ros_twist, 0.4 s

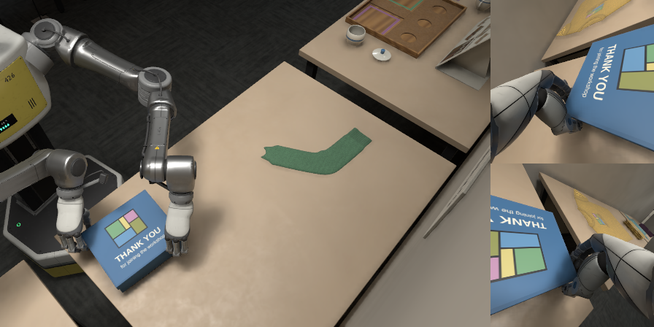R 560 -165 61, 1 0 -100, 48 -88 0, 45, tips 13 19 134, 25 81 136, 6 79 135, -11 74 131. L 786 -25 54, 1 0 -100, -48 88 0, 44, tips 13 -20 134, 25 -80 135, 6 -79 135, -11 -74 132. Base. Camera 1202 -339 1144, -30 49 -82, 84 54 1

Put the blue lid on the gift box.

right_twist: {linear: {x: 0.000, y: 0.000, z: 0.000}, angular: {x: 0.00, y: 0.00, z: 0.00}}
right_gripper: {position: 0.042}
right_thumb: {thumb_x: 0.000, thumb_y: 0.000, thumb_z: 0.000}
right_index: {index_x: 0.000, index_y: 0.000, index_z: 0.000}
right_middle: {middle_x: 0.000, middle_y: 0.000, middle_z: 0.000}
right_ring: {ring_x: 0.000, ring_y: 0.000, ring_z: 0.000}
left_twist: {linear: {x: 0.002, y: -0.002, z: -0.022}, angular: {x: 0.00, y: 0.00, z: 0.00}}
left_gripper: {position: 0.041}
left_thumb: {thumb_x: -0.002, thumb_y: 0.012, thumb_z: 0.003}
left_index: {index_x: 0.000, index_y: 0.000, index_z: 0.000}
left_middle: {middle_x: 0.000, middle_y: 0.000, middle_z: 0.000}
left_ring: {ring_x: 0.000, ring_y: 0.000, ring_z: 0.000}
cmd_vel: {linear: {x: 0.000, y: 0.000}, angular: {z: 0.000}}
